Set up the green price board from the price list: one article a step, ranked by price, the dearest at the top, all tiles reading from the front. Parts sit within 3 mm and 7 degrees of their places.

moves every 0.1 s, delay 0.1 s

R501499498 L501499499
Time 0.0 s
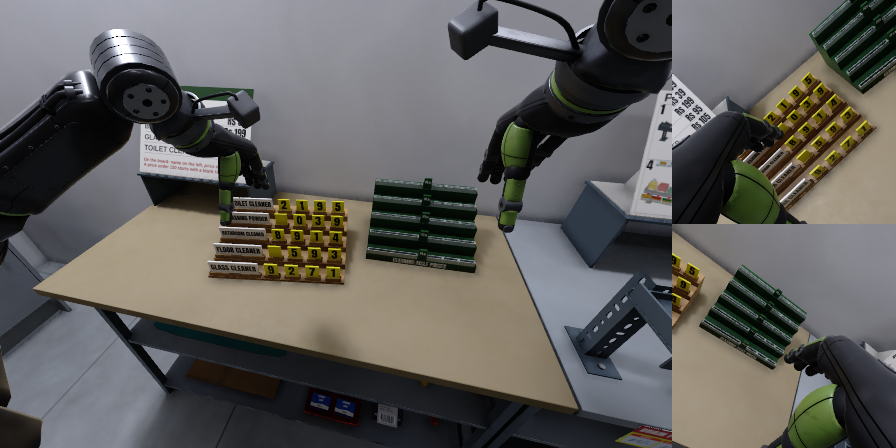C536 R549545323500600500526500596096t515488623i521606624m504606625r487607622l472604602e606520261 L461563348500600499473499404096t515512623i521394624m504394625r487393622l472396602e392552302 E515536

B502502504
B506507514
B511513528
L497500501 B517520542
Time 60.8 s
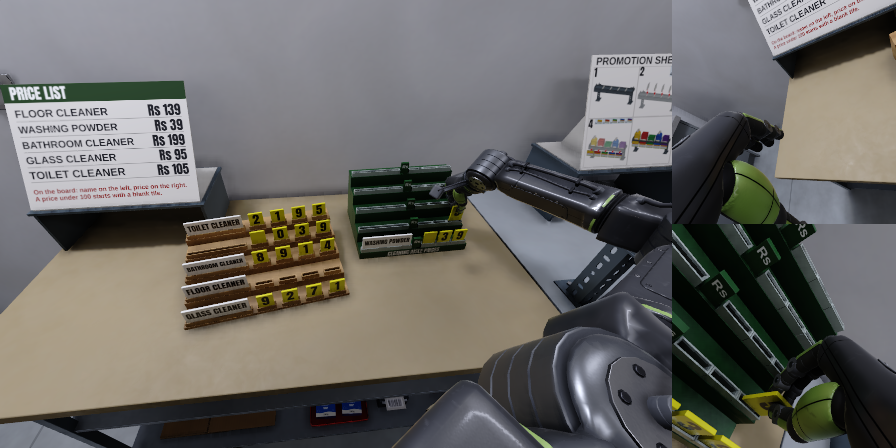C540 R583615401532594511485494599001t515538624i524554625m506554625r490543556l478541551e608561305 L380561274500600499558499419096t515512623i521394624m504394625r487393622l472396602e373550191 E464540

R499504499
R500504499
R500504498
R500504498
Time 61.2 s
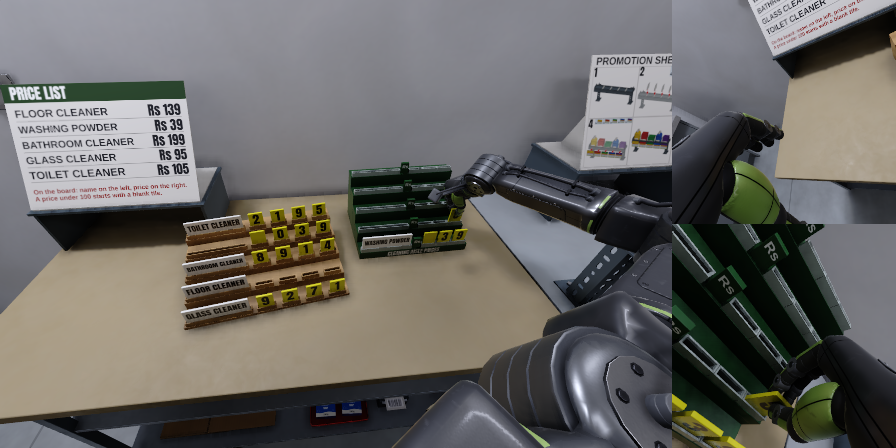C540 R583617401532594511485494599001t515538624i524554625m506554625r490543556l478541551e608561305 L380561274500600499558499419096t515512623i521394624m504394625r487393622l472396602e373550191 E464540

Rt500509497
hold
hold
Rt500507498i499496499m500496498
R500498498t500502500i500499500m500499500
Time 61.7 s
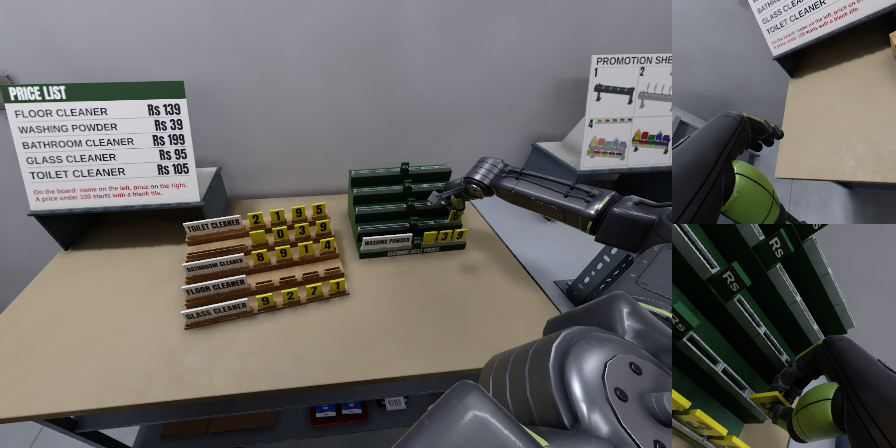C540 R583618400532594511485494599001t515538624i524554625m506554625r490543556l478541551e608561305 L380561274500600499558499419096t515512623i521394624m504394625r487393622l472396602e373550191 E464540

Rt500499500i500501500m500501500
R499495498t500497500i500504500m500504500
R498487497t500495500i500505500m500505500
R495479496t500496500i500504500
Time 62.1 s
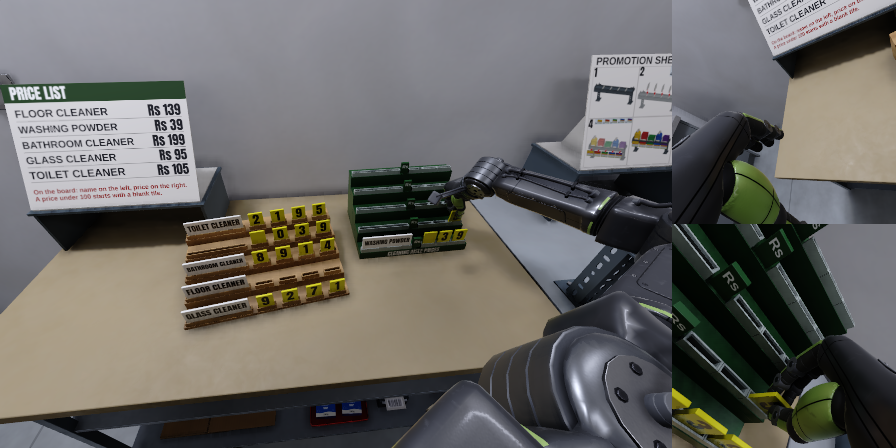C540 R583618400532594511485494599004t515536624i524556626m506556625r490543556l478541551e608561305 L380561274500600499558499419096t515512623i521394624m504394625r487393622l472396602e373550191 E464540

R478480489t500498500i500503500m500503500r500500503l500499501
R458485481t500498500i500504500m500504500r500499504l501498505
R442490474500499500500r500498507
R435493469
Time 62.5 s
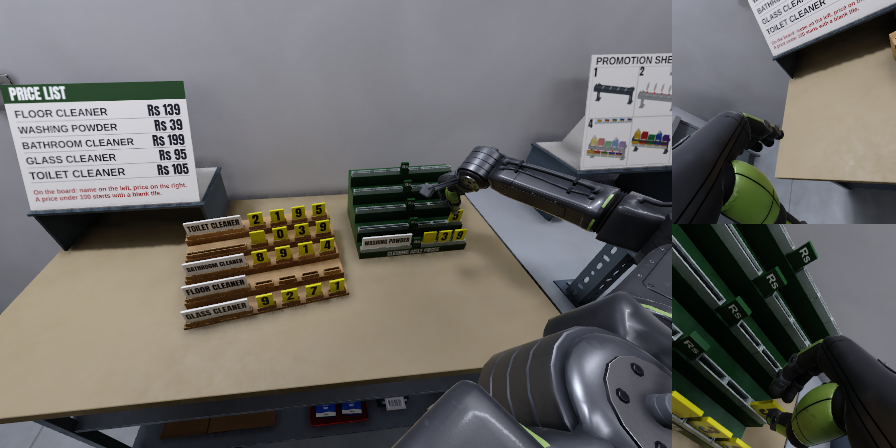C540 R577611397532594511485494599012t514533624i524560626m506560625r490543557l478541552e607561305 L380561274500600499558499419096t515512623i521394624m504394625r487393622l472396602e372550191 E464540

R432496467r499501503l500500502
R432498467500499500500r500500502l500500502
R432500467r500500502e469487535 Le501500500
R433502467499499500500l500500502e461484538
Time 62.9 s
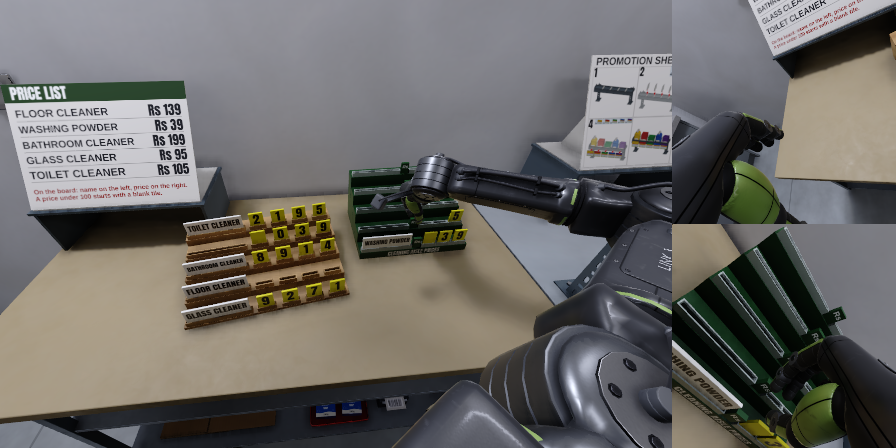C540 R546609383532594512483493598016t514532625i524563626m506563626r490542563l478539557e601558314 L380561274500600499558499419096t515512623i521394624m504394625r487393622l472396602e373550191 E464540

R435503467e455483538
R434506464499498500500r500499501
R435507465l501500501
R435509465500498500500
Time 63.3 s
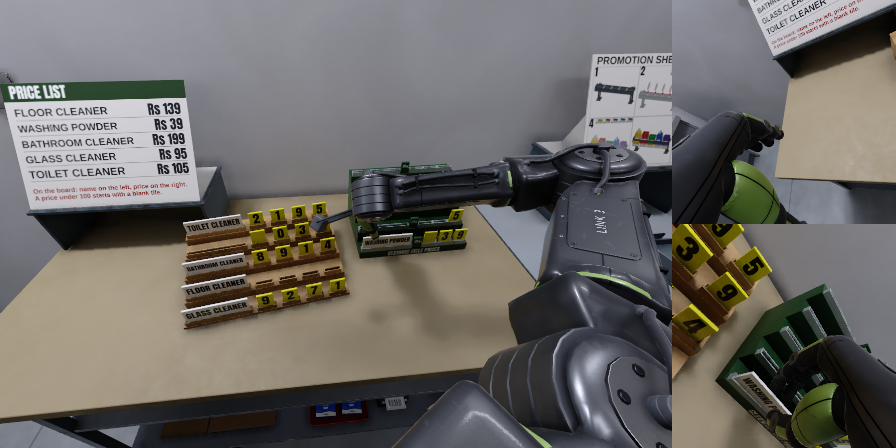C540 R518611369532594512481493598016t515531625i524563626m506563626r490541565l478539559e582551330 L380561274500600499558499419096t515512623i521394624m504394625r487393622l472396602e373550191 E464540

R435510466500498500500e427497525
R437511466e427499518
R440510468500498501500e428504509
R445510470e434508502
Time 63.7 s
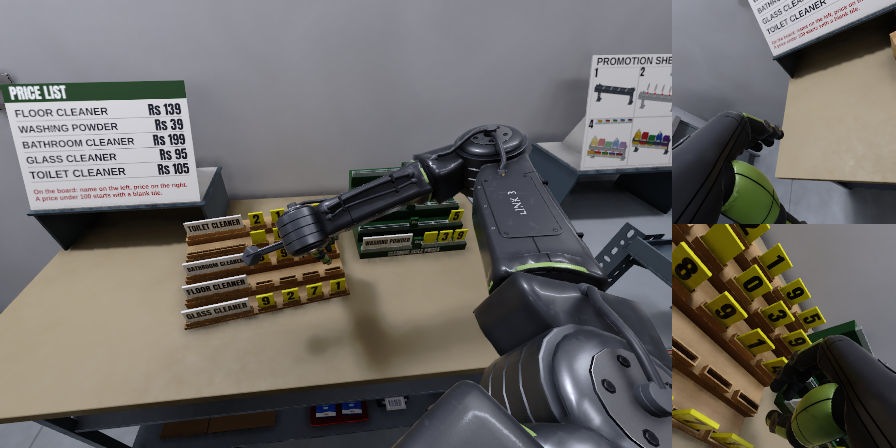C540 R490616355532594513479494598016t515531625i524563626m506563626r490540566l479539559e552550341 L381562274500600499558499419096t515512623i521394624m504394625r487393622l472396602e373550191 E464540

R451509474500498500500e443509498
R458507478500498500500e452508495
R466507483e463507494
R473506487500498501500e470506493
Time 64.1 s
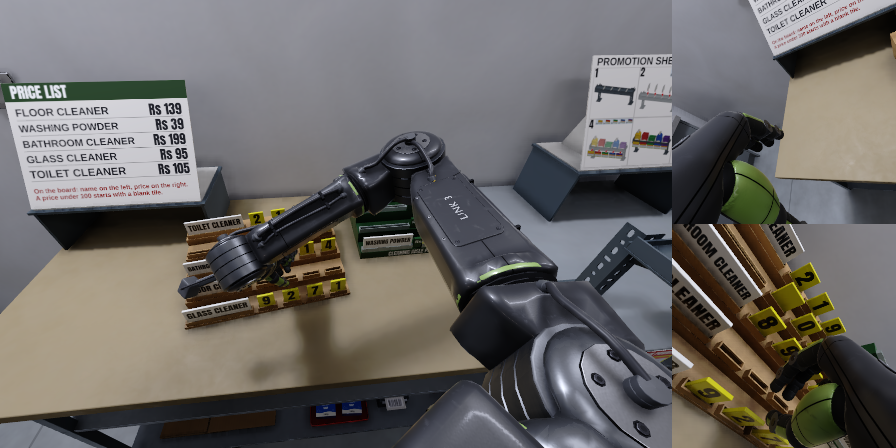C540 R469620344532594514476494597016t515531625i524563626m506563626r490540566l479539559e527554341 L381562274500600499558499419096t515512623i521394624m504394625r487393622l472396602e373550191 E464540

R483506491
R490503495
R497502498
R500500499
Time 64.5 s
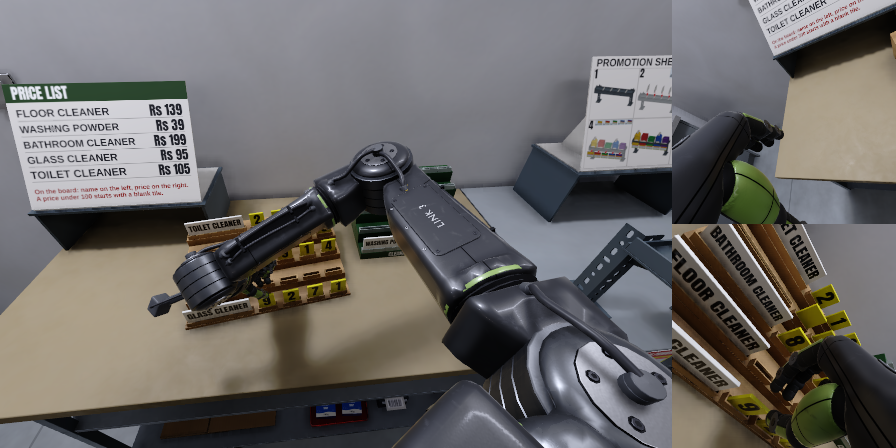C540 R460623340532594514475494597016t515531625i524563626m506563626r490540566l479539559e518556339 L381562274500600500558499419096t515512623i521394624m504394625r487393622l472396602e374550191 E464540

hold
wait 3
R503499500
R503500501
hold
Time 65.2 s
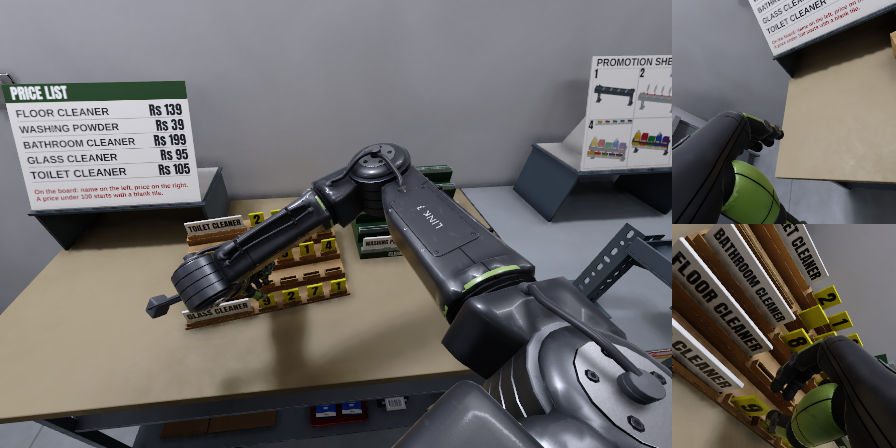C540 R459623339531594515475493597016t515531625i524563626m506563626r490540566l479539559e517556339 L381562274500600499558499419096t515512623i521394624m504394625r487393622l472396602e374550191 E464540

R502499500
hold
hold
R501503500
R501509500
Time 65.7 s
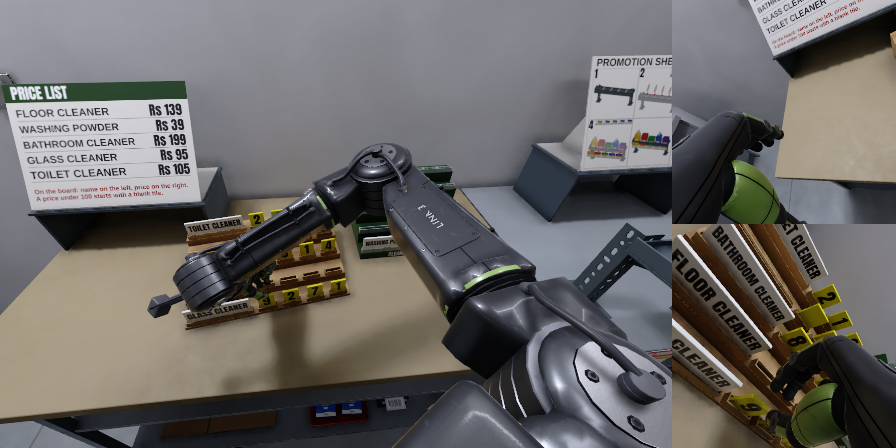C540 R460623340531594515475493597016t515531625i524563626m506563626r490540566l479539559e518556339 L381562274500600499558499419096t515512623i521394624m504394625r487393622l472396602e373550191 E464540

R501513499
R501514499
R501512500500500500500
R501508500t500503500i500497500m500497500
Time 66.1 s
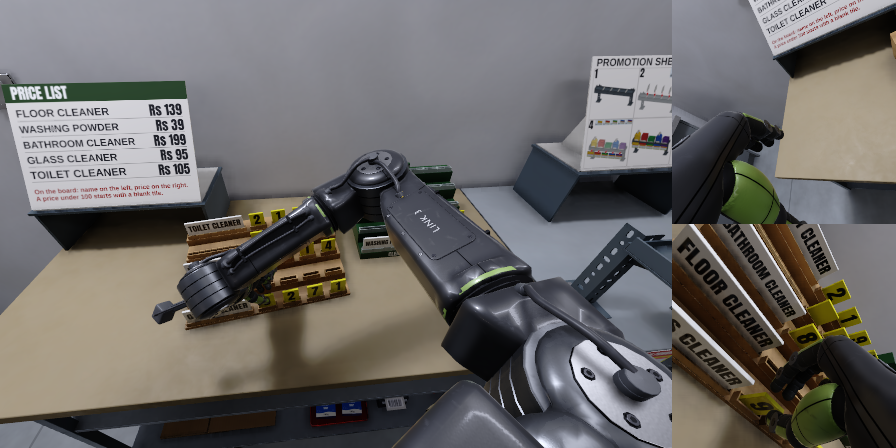C540 R460628339531594515475493597016t515531625i524563626m506563626r490540566l479539559e517559339 L381562274500600499558499419096t515512623i521394624m504394625r487393622l472396602e373550191 E464540

R501504500t500506500i500494500m500494500
hold
Rt500505500i500494500m500494500
Rt500505500i500494500m500494500
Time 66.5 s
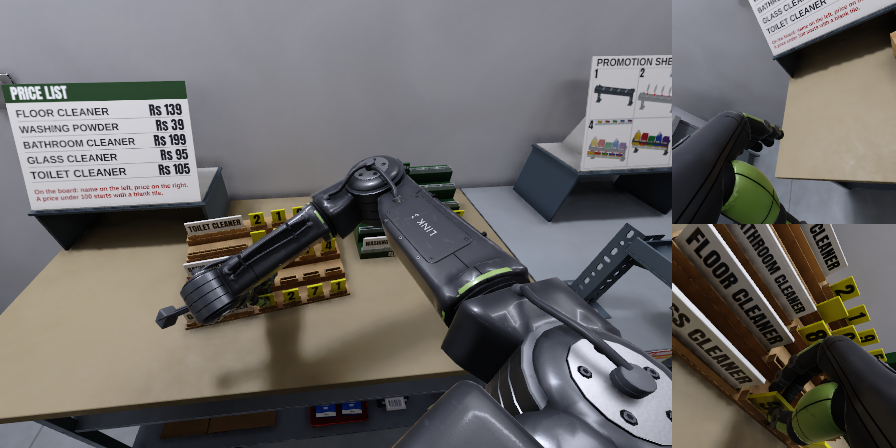C540 R459631340532594514475494597007t515536625i524558626m506558626r490540566l479539559e516561339 L381562274500600499558499419096t515512623i521394624m504394625r487393622l472396602e374550191 E464540

Rt500505500i500494500m500494500
Rt501503499i499498499m500499499
Rt501508497i499497498m500498498r500500499l500500499
R502499500t502512495i498496497m500496496r500500497l500500497
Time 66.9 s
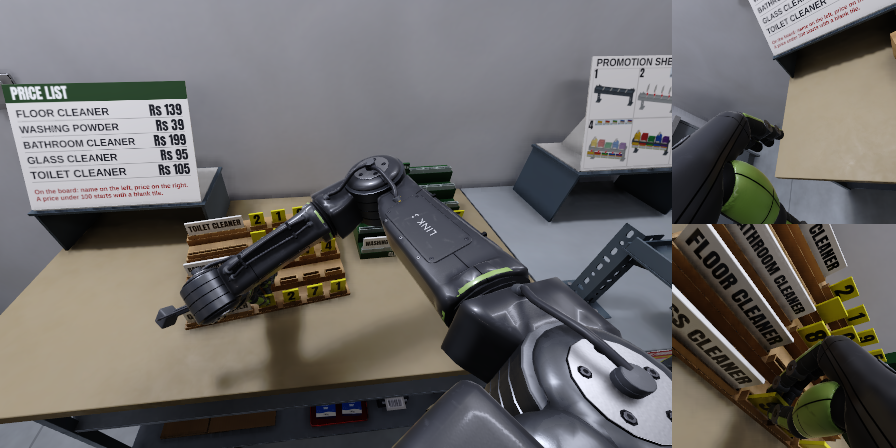C540 R459631340532594514475494597002t515537626i524554626m506554627r490540566l479539559e516561339 L381562274500600499558499419096t515512623i521394624m504394625r487393622l472396602e373550191 E464540

R502491500
R502480500i499494498m499494497r500500497e501487501
R508471508t501510497m499494498r500500497l501501498
R518466519l501501498
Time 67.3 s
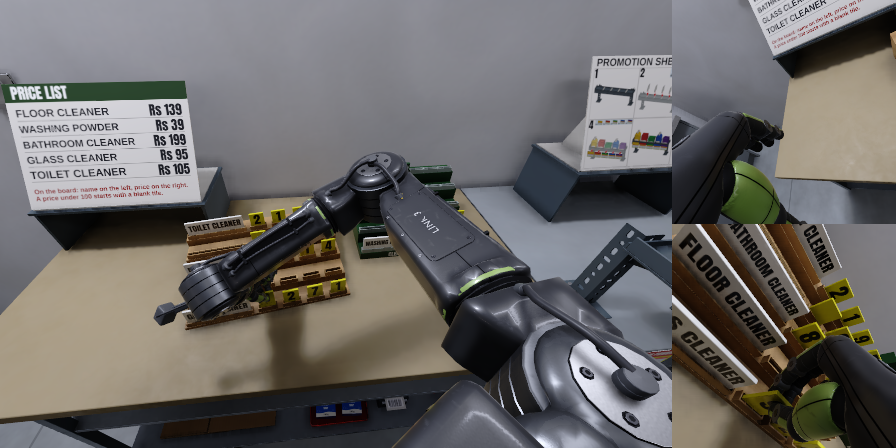C540 R460627340532594514475494597001t515539624i524555625m507555625r490540563l479539557e517558339 L381562274500600499558499419096t515512623i521394624m504394625r487393622l472396602e374550191 E464540

R533468531500501500500r500500497l501501498
R546475538t501511496r500500497l500500498e555482507
R556481539500502500500e563485503
R561486536r500501497l500500498
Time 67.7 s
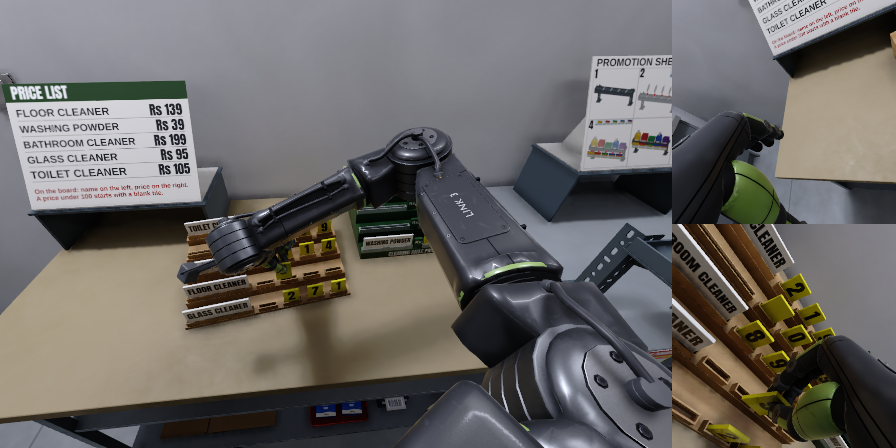C540 R472614351532594514476493597001t515539624i524554625m506554626r490540560l479540554e534550342 L381562274501600500558499419096t515512623i521394624m504394625r487393622l472396602e374550191 E464540

R564490531500502500500
R566493528500502500500
R566495526500503500500t501511497r499501499l500501499e565505480
R566496525e562506474
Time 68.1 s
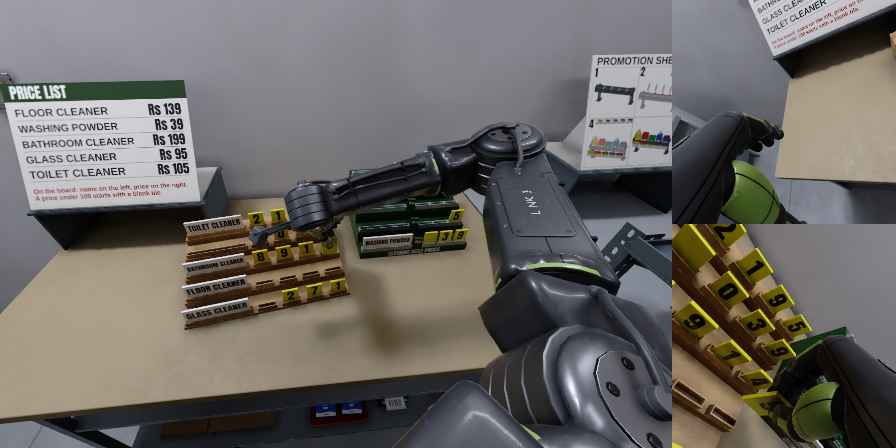C540 R499610365532594513478494597001t515539624i524554625m506554626r491541557l479540552e564549338 L381561274500600500558499419096t515512623i521394624m504394625r487393622l472396602e373550191 E464540

R568497525500503499500e560508469
R568498525r500502499l500501499
R568499527501503500500
R567500528
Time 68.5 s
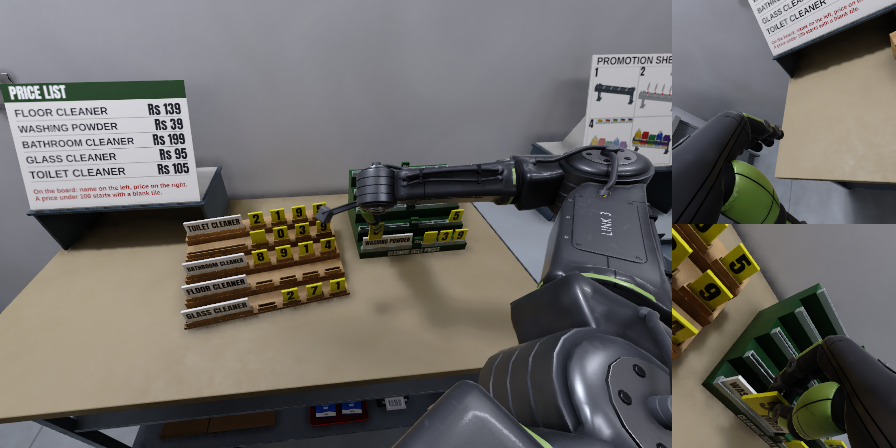C540 R527609376533594512482494598001t515539625i524554625m506554626r490542556l478542551e589553326 L381561274500600499558499419096t515512623i521394624m504394625r487393622l472396602e373550191 E464540

R564500528500502500500
R558500527500502500500
R550500525501502500500
R543501522
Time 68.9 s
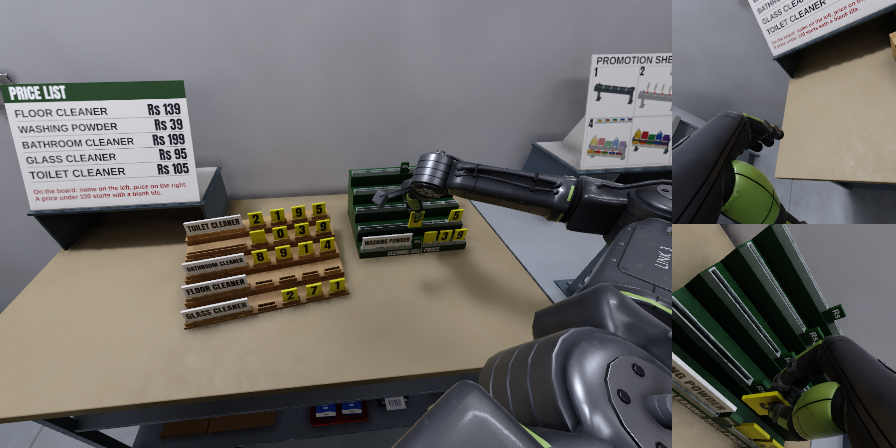C540 R554609389532594511485494599001t515539625i524554625m506554626r490543556l478542551e603558312 L380561274500600499558499419096t515512623i521394624m504394625r487393622l472396602e373550191 E464540

R535501519501501500500
R528501515
R519501510500501499500
R512502506
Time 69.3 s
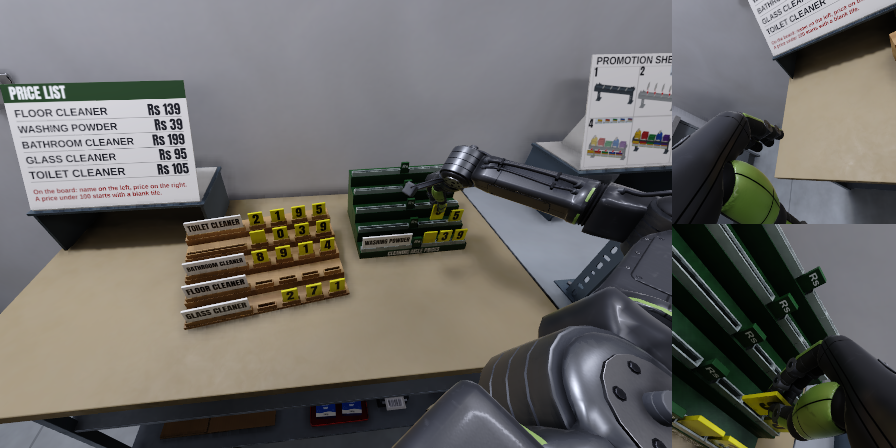C540 R568610397532594510487494599001t515539625i524554625m506554626r490543556l478542551e605559309 L380561274500600499558499419096t515512623i521394624m504394625r487393622l472396602e373550191 E464540

R505501503
R502500500501500500500
R500498499
hold
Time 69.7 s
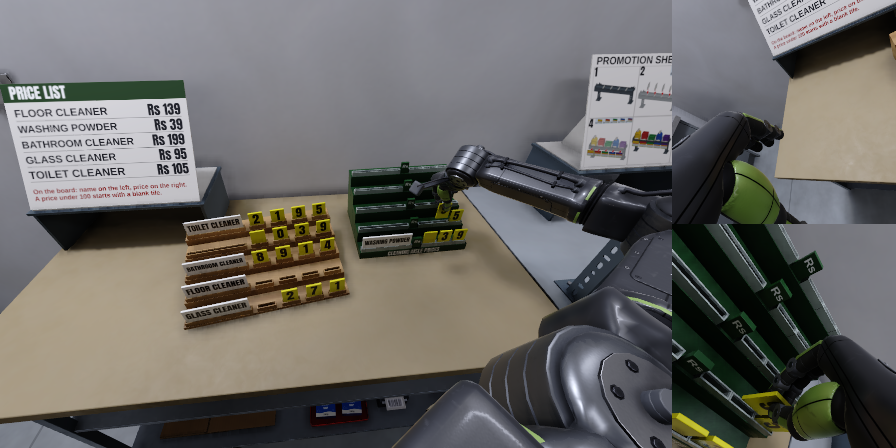C540 R573612399533594510487494599001t515539625i524554625m506554626r490543556l478542551e605559309 L380561274500600499558499419096t515512623i521394624m504394625r487393622l472396602e373550191 E464540

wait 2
R499498499
R498498498
R498498498
hold
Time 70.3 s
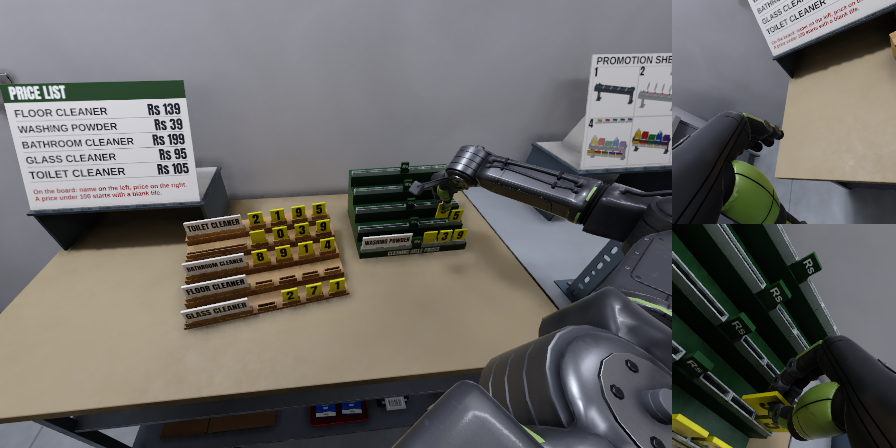C540 R573612399533594511487493599001t515539625i524554625m506554626r490543556l478542551e605559309 L380561274500600499558499419096t515512623i521394624m504394625r487393622l472396602e373550191 E464540

hold
R499499498
R499501498499500500500
R500503498499499499500
R500504499
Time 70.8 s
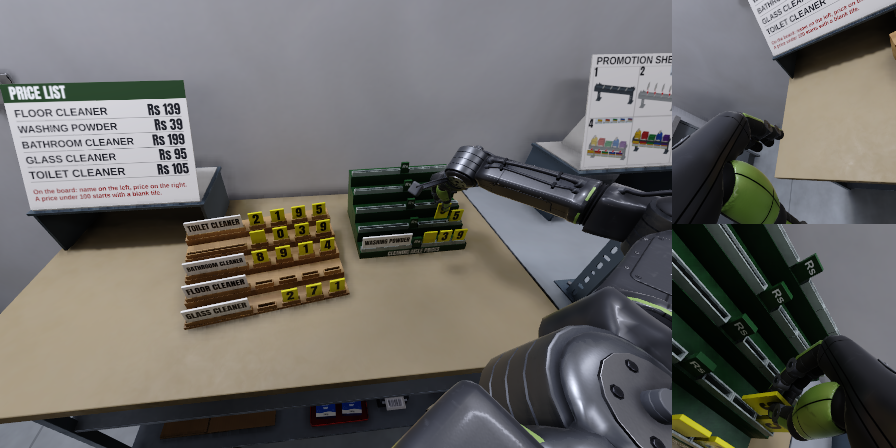C540 R572612399533594510487494599001t515539625i524554625m506554626r490543556l478542551e605559309 L380561274500600499558499419096t515512623i521394624m504394625r487393622l472396602e373550191 E464540

R500504499500500500500
R500504499
R500505498
R500505498
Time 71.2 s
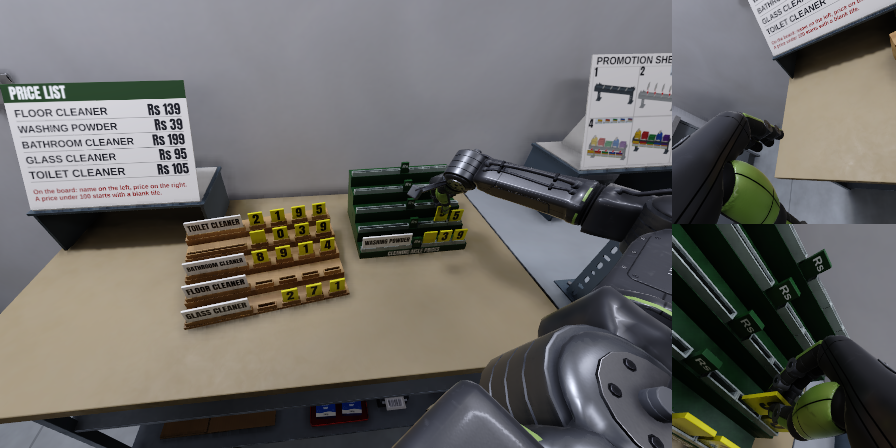C540 R573614399533594510487494599001t515539625i524554625m506554626r490543556l478542551e605559309 L380561274500600499558499419096t515512623i521394624m504394625r487393622l472396602e373550191 E464540

R499504499
R499504499
R500504499
R500503498
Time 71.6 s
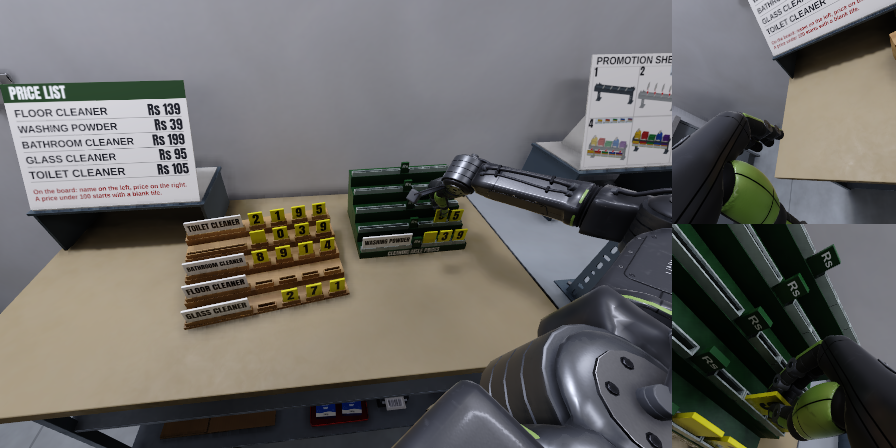C540 R572617399534594510487495599001t515539625i524554625m506554626r490543556l478542551e605559310 L380561274500600499558499419096t515512623i521394624m504394625r487393622l472396602e373550191 E464540

hold
hold
R500498499t502511496i498495498
Rt501505498i499498499m500497499
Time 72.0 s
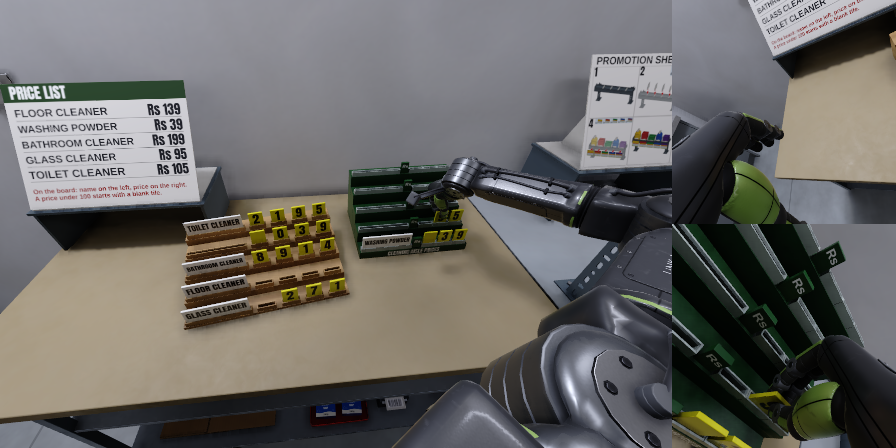C540 R572618399534594510487494599001t515539625i524554626m506554626r490543556l478542551e605559310 L380561274500600499558499419096t515512623i521394624m504394625r487393622l472396602e373550191 E464540

R500498498t500499500i501500500m500501500
Rt500498500i501502500m500503500
R500495498t500496500i500504500m500505500
R499487498t500495500i499507500m500506500r500498502l500499502
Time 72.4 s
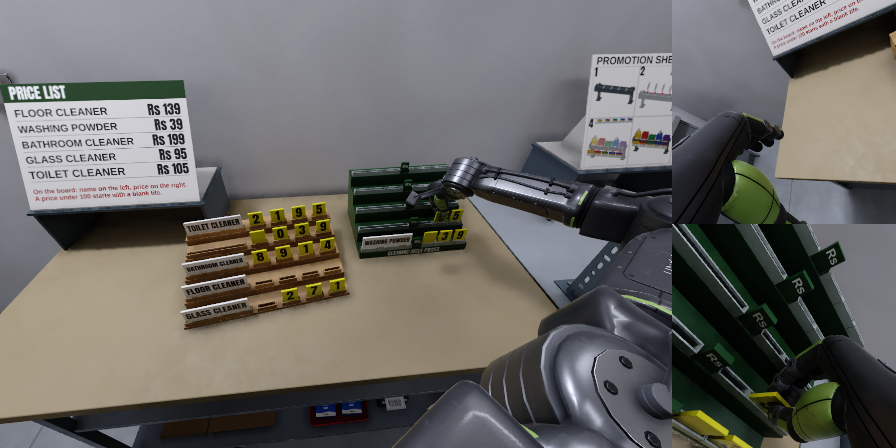C540 R573618399534594510487495599004t515537625i525555626m506556626r490543556l478542551e605559309 L380561274500600499558499419096t515512623i521394624m504394625r487393622l472396602e373550191 E464540

R494479497i499505500m500504500r500499504l500499503
R475480493t500498500r500497505l501498506
R454486489t500498500i500502500m500502500r500499506l500499503
R437490485500499500500
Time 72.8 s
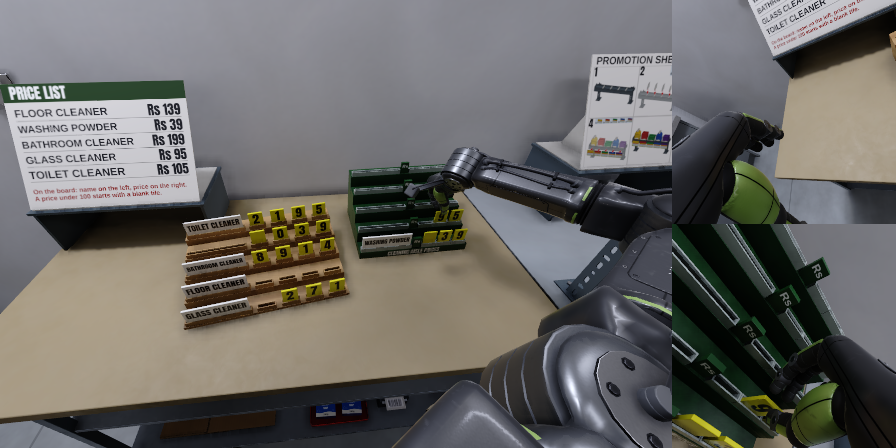C540 R568612398533594510487494599014t515532625i524561626m506561626r490541559l478541554e604559310 L380561274500600499558499419096t515512623i521394624m504394625r487393622l472396602e372550191 E464540

R429492483r500500504l500500502e471486532 Le501500500
R427493483500499500500e463482535
R427492484r500500502
R427495483500499500500l500500502
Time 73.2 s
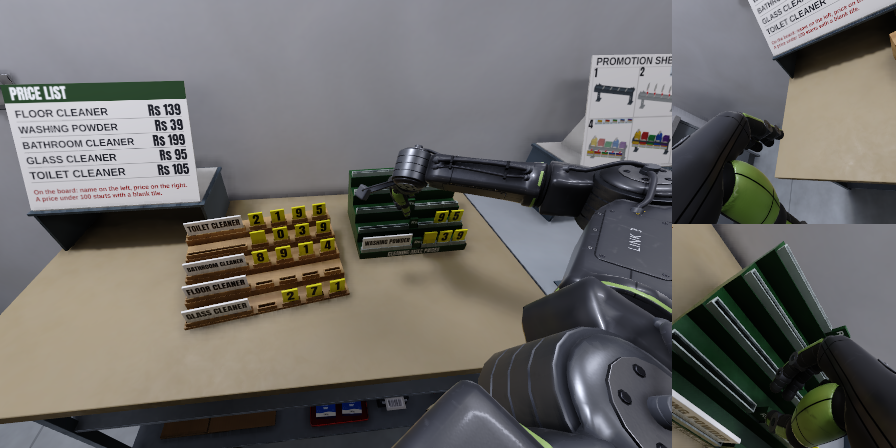C540 R544609392533594510486494599016t515531625i524563626m506563626r490540564l478540557e593554323 L380561274500600499558499419096t515512623i521394624m504394625r487393622l472396602e373550191 E464540

R426495484500498500500r500500501
R426496486500497500500e439487528
R426496487500497500500l501499501e436489523
R427496487500497500500e435492517
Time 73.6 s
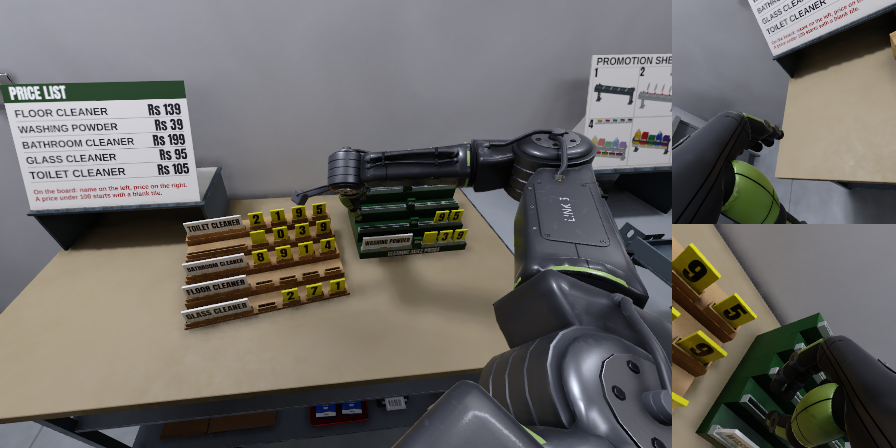C540 R508607385533594512483494598017t515531625i524563626m506563626r490540566l478540559e570548336 L381561274500600499558499419096t515512623i521394624m504394625r487393622l472396602e373550191 E464540

R427498487500496501500e435495511
R432498488500496501500
R437499488500497501500
R444499489
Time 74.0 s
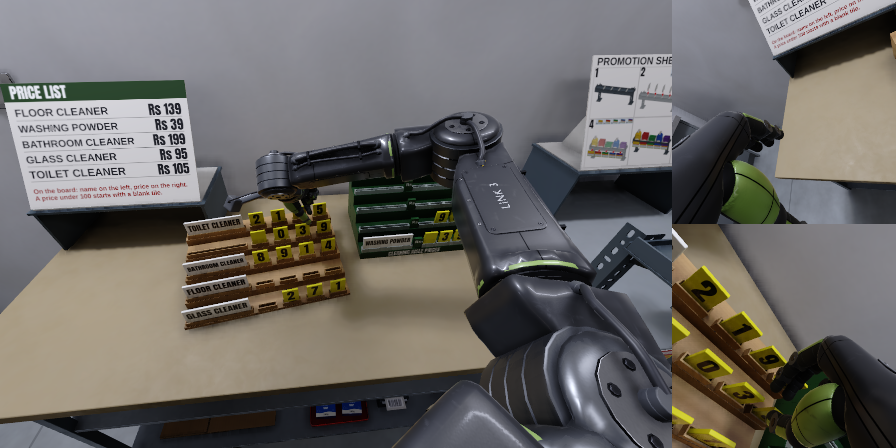C540 R477606380533594513478494597017t515531625i524563626m506563626r490540566l479539560e543546342 L381561274500600499558499419096t515512623i521394624m504394625r487393622l472396602e373550191 E464540

R452500491501498501500
R463500493e463501493
R471501494
R481501496
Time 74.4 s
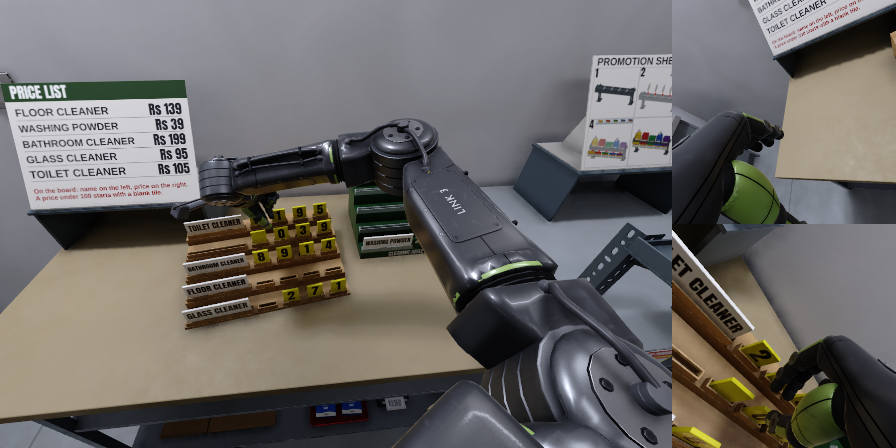C540 R456607377532594514476494597017t515531625i524563626m506563626r490540566l479539560e523547340 L381561274500600499558499419096t515512623i521394624m504394625r487393622l472396602e374550191 E464540

R489502497500499500500
R496500499
hold
R501499500
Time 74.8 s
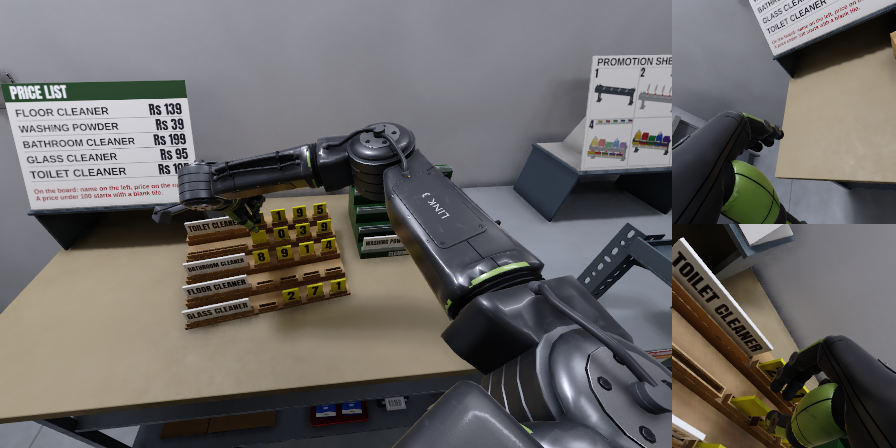C540 R450608375532594514475494597017t515531625i524563626m506563626r490540566l479539560e517548338 L381561274500600499558499419096t515512623i521394624m504394625r487393622l472396602e374550191 E464540

hold
R502500500
R503505500
R504510500500500501500
R503514500
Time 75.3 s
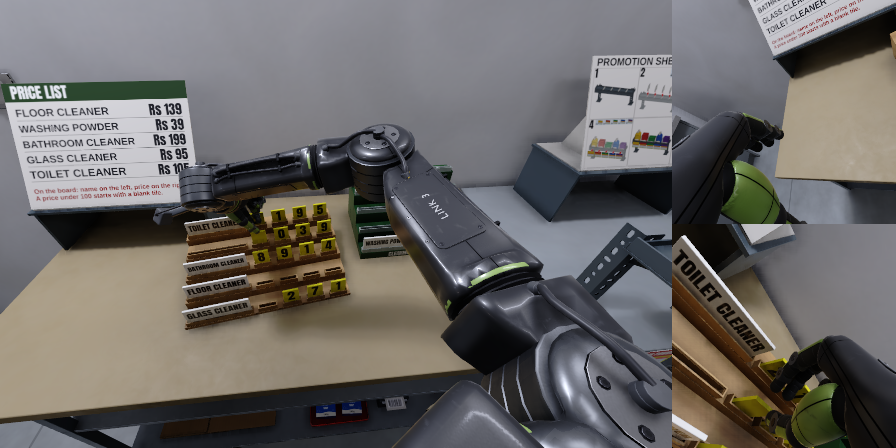C540 R450609376532594514475494597017t515531625i524563626m506563626r490540566l479539560e517549338 L381561274500600500558499419096t515512623i521394624m504394625r487393622l472396602e374550191 E464540

R502515500
R502512500
R502507500t500506500i500494500m500494500
R501503500
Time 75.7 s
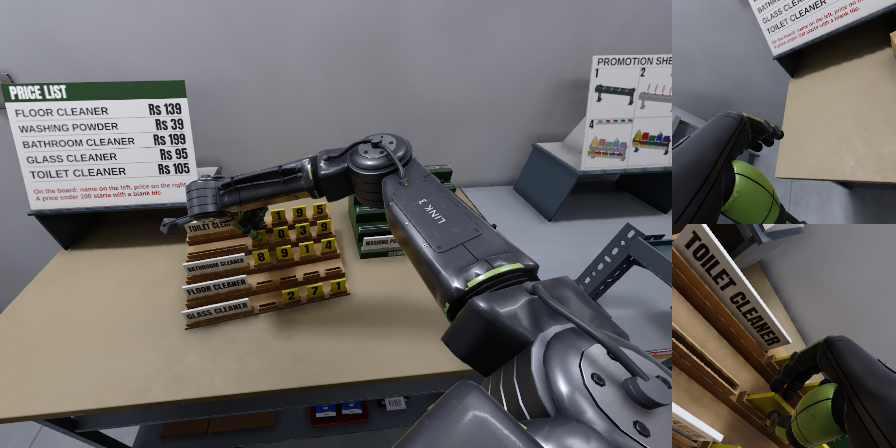C540 R450615376531594514475494597016t515531625i524563626m506563626r490540566l479539560e517552338 L381561274500600499558499419096t515512623i521394624m504394625r487393622l472396602e374550191 E464540

R501500499t500506500i500494500m500494500
Rt500506500i500494500m500494500
Rt500505500i500494500m500494500
Rt500502499i500496499m500498499
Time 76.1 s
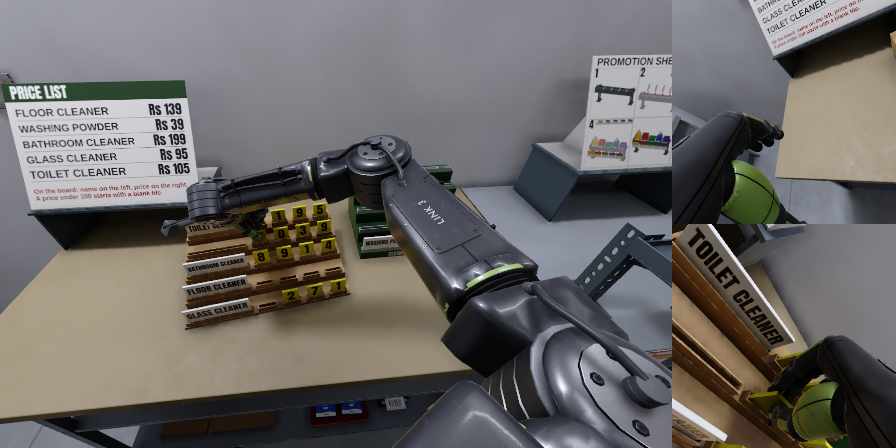C540 R450616376531594514475494597003t515538625i524555626m506555626r490540566l479539560e517553338 L381561274500600499558499419096t515512623i521394624m504394625r487393622l472396602e374550191 E464540

Rt501506497i499498498m500498497r500500499l500500499
Rt502511496i498497498m500496497r500500497l500500497
R502497500t502512496l501500497
R502487500i499496498r500500497
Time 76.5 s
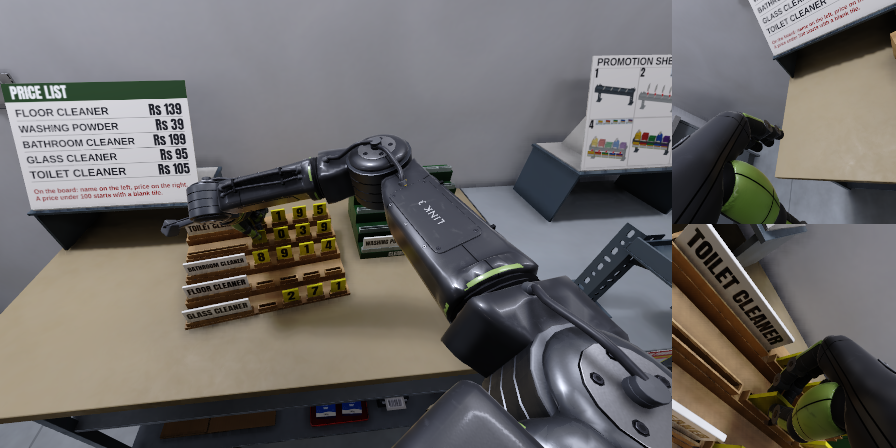C540 R450616376531594514475494597001t515539624i524555625m507555625r490540564l479539558e517553338 L381561274500600499558499419096t515512623i521394624m504394625r487393622l472396602e374550191 E464540

R503474500t501510497i499495498m499495498r500500497l501501498
R512462502t501509497l500500498e511477501
R525456506500501500500r500500497l500500498
R545460512501503500500r500500497l500500498
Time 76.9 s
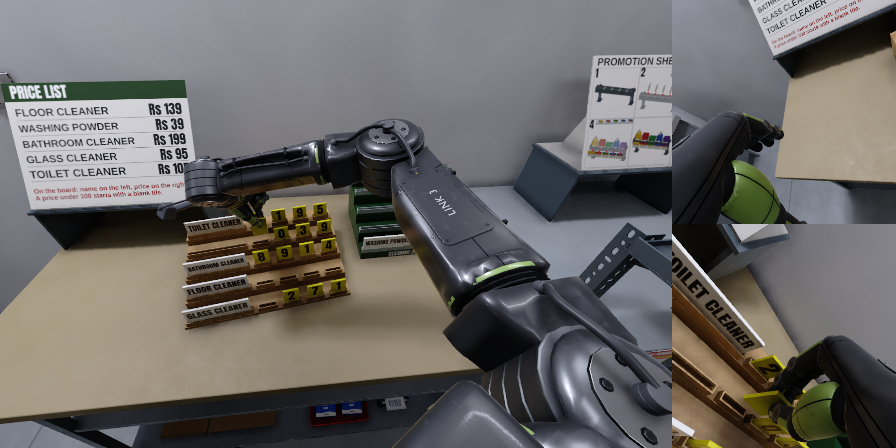C540 R452606376531594514475493597001t515539624i524555625m506555625r490540561l479540555e520547339 L381561274501600499558499419096t515512623i521394624m504394625r487393622l472396602e374550191 E464540

R561471515501503500500
R571485518502503500500r500501497l500501498
R574495518502503500500e565500499
R574502516501503500500e566502493
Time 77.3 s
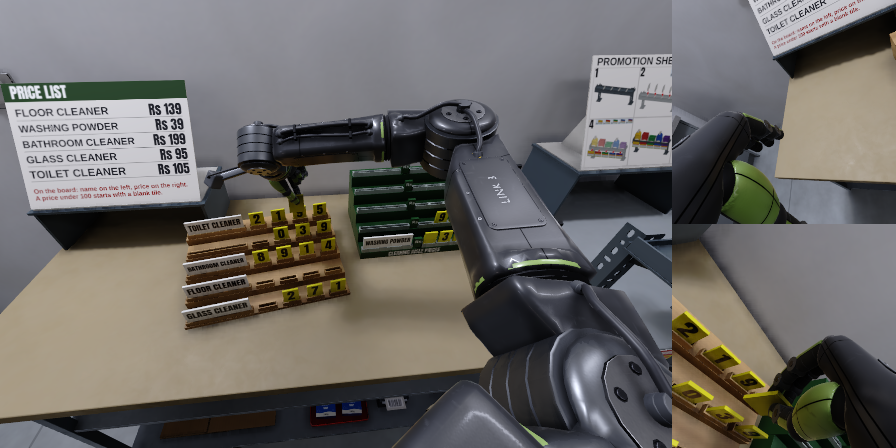C540 R479593383531594516479491597001t515539624i524555625m506555625r490540558l479540553e542542341 L381561274500600500558499419096t515512623i521394624m504394625r487393622l472396602e373550191 E464540

R574503515501503500500r499501499l500501499
R575504514501503500500
R574504513501503500500
R576504512501502500500r500502499l500501499
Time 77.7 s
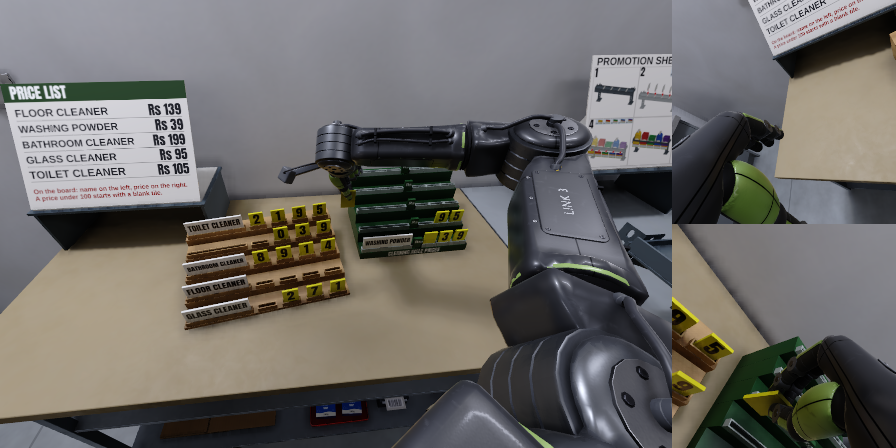C540 R510595390531594516483489598001t515539624i524555625m506555625r490541557l478541552e570545336 L381561274501600499558499419096t515512623i521394624m504394625r487393622l472396602e373550191 E464540

R575504511501502500500
R572505510501502499500
R567507508502502499500
R559512507
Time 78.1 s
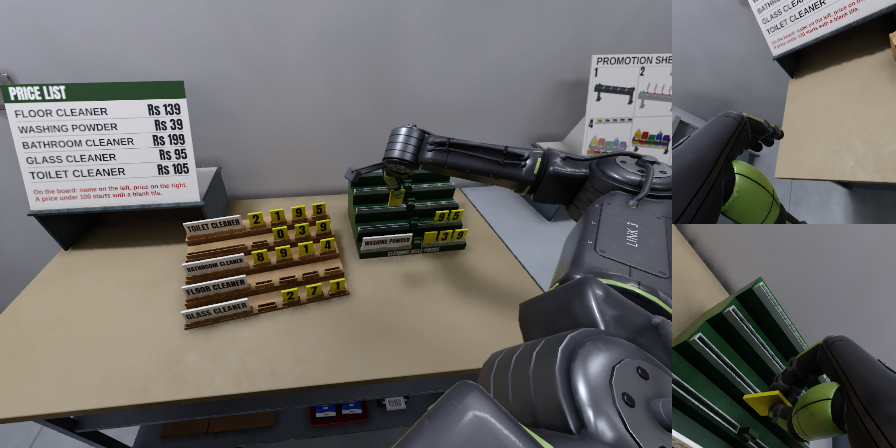C540 R538597394532593516486488598001t515539624i524555625m506555625r490543556l478542551e592553323 L381561274500600499558499419096t515512623i521394624m504394625r487393622l472396602e373550191 E464540

R548517505501501500500
R534520503
R522522501
R511519500
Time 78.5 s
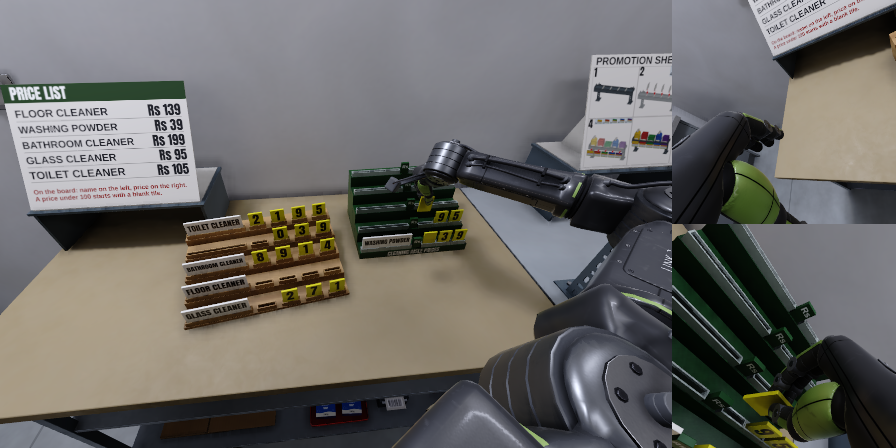C540 R560606397532593517487486598001t515539624i524555625m506555625r490543556l478542551e603558312 L380561274500600499558499419096t515512623i521394624m504394625r487393622l472396602e372550191 E464540

R504515499
R501507498
hold
hold
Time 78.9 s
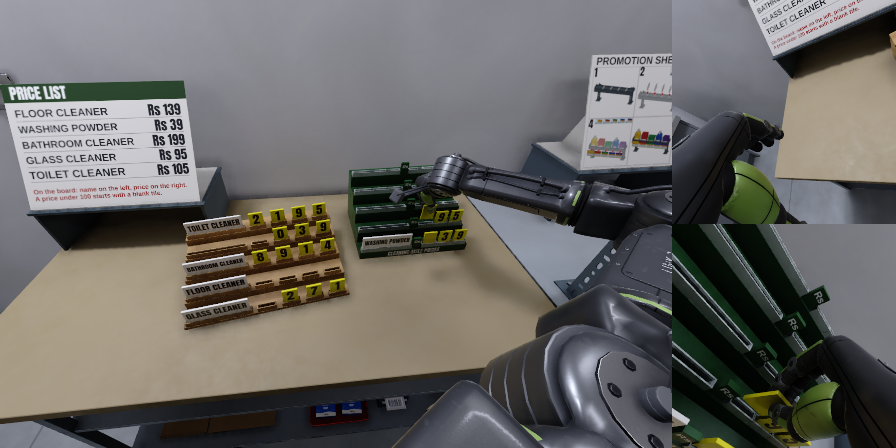C540 R562612397532593517488486598001t515539624i524555625m506555625r490543556l478542551e604559311 L380561274500600499558499419096t515512623i521394624m504394625r487393622l472396602e373550191 E464540

hold
R499500499499499500500
R499502499498498499500
R499503499498498499500
R499503499
